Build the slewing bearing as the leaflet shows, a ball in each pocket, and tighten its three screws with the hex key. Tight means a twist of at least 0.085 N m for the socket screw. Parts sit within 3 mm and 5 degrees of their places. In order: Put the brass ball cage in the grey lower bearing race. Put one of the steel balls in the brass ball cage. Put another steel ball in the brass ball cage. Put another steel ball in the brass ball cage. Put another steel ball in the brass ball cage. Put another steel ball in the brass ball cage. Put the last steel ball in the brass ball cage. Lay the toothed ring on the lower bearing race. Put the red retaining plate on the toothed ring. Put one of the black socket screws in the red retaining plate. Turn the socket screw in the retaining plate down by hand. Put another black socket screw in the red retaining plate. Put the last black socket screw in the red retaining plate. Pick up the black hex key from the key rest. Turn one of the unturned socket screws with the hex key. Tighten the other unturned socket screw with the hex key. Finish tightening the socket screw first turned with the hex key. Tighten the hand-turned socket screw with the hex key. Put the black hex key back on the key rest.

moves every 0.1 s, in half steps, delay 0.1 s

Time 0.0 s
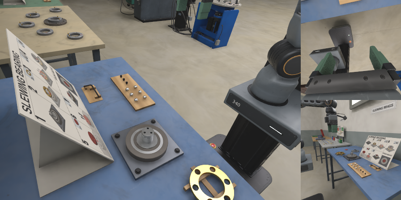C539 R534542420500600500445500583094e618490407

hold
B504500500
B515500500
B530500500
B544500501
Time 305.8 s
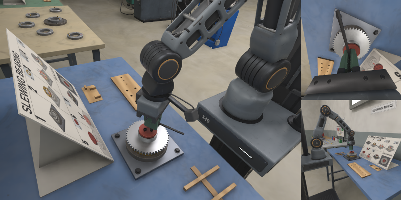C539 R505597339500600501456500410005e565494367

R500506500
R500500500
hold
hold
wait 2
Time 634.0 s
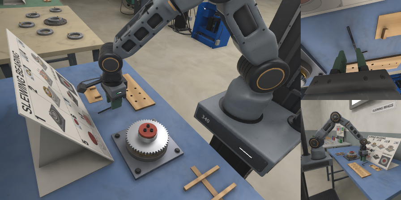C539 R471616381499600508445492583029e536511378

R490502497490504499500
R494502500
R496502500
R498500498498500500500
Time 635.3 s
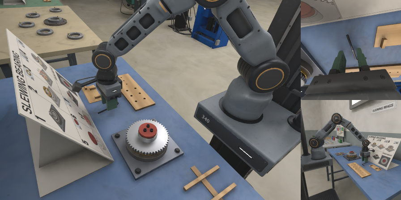C539 R467617380500600500441500581032e533514379

R494516502500488500500
R498514500500494500500
R500514500
R500512500
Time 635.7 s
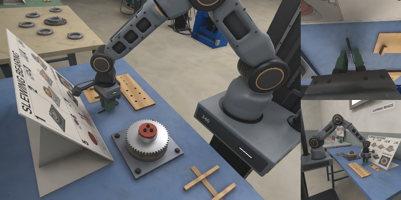C539 R466621381500600500433500575021e530516380

R500508500
R502504500500500500503
hold
hold
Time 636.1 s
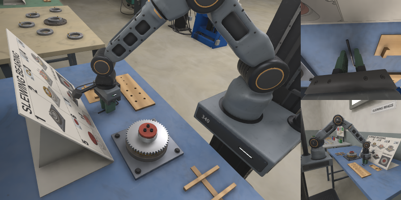C539 R466622381500600500433500574021e530517380

R500500500500502500495
hold
hold
R500500500500498500505
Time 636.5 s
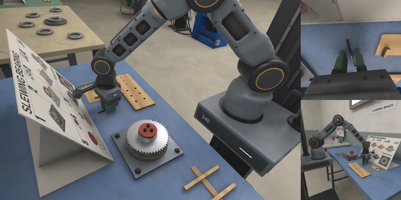C539 R466623381500600500434500575024e530517380

hold
hold
R500500500500500500496
hold
hold
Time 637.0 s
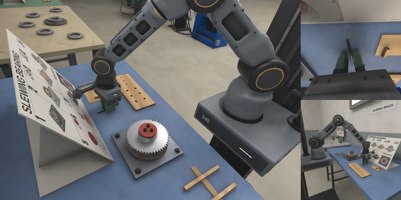C539 R466623381500600500433500574019e530517380

hold
R500500500500502500486
hold
hold
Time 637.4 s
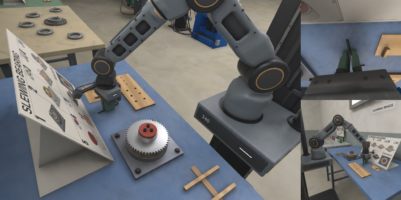C539 R466623381500600500433500574006e530517380

hold
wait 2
R500488500500494500500
R500476502500488500500
R498474506500480500500
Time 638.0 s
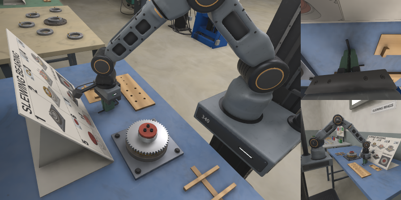C539 R466621381500600500431500573005e530517380

R493480510500472500500
R489484513500466500500
R487486517502464500500
R485488519502464500500
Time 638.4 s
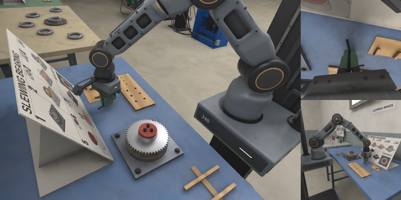C539 R464617383500600500418500557005e531515380

R483490519500464500500
R480492521500464500500
R482496523500464500500
R480498525500464500500
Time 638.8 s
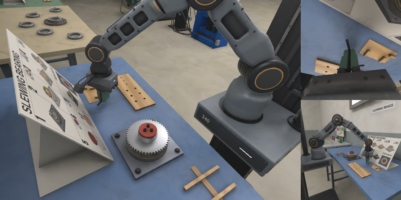C539 R461615387500600500406500533005e530516382

R478498524500464500500
R480500523500464500500
R480500525500464500500
R478498526500464502500
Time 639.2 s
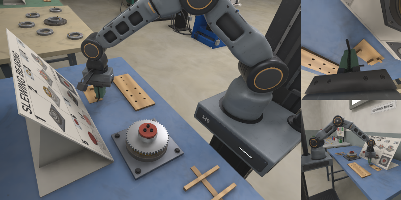C539 R457615392500600500400500507005e528519385

R476500528500464502500
R474500530500464500500
R474502530500464500500
R476502526500464500500
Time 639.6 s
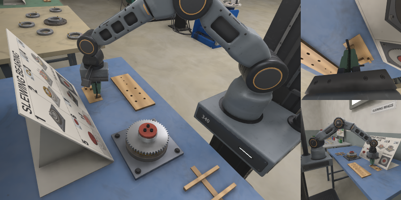C539 R451615398500600500402500481005e525523387

R484502523502464500500
R489502515502468500500
R493504508500474500500
R498508504500480500500
